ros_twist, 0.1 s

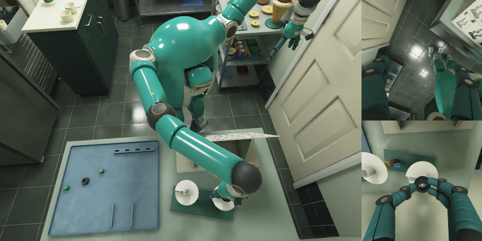R 621 -254 259, 0 0 -100, 50 87 0, 21, tips 0 -19 145, 12 19 146, -12 19 146. L 300 321 360, 0 0 -100, 0 -100 0, 126, tips 0 75 145, 12 -74 147, -12 -74 147. Base. Camera 636 -428 939, -44 26 -86, 56 83 -3

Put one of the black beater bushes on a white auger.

right_twist: {linear: {x: -0.005, y: 0.001, z: -0.010}, angular: {x: 0.00, y: 0.00, z: 0.00}}
right_gripper: {position: 0.006}
right_thumb: {thumb_x: 0.000, thumb_y: 0.000, thumb_z: 0.000}
right_index: {index_x: 0.000, index_y: 0.000, index_z: 0.000}
right_middle: {middle_x: 0.000, middle_y: 0.000, middle_z: 0.000}
left_twist: {linear: {x: 0.000, y: 0.000, z: 0.000}, angular: {x: 0.00, y: 0.00, z: 0.00}}
left_gripper: {position: 0.126}
left_thumb: {thumb_x: 0.000, thumb_y: 0.000, thumb_z: 0.000}
left_index: {index_x: 0.000, index_y: 0.000, index_z: 0.000}
left_middle: {middle_x: 0.000, middle_y: 0.000, middle_z: 0.000}
cmd_vel: {linear: {x: 0.000, y: 0.000}, angular: {z: 0.00}}
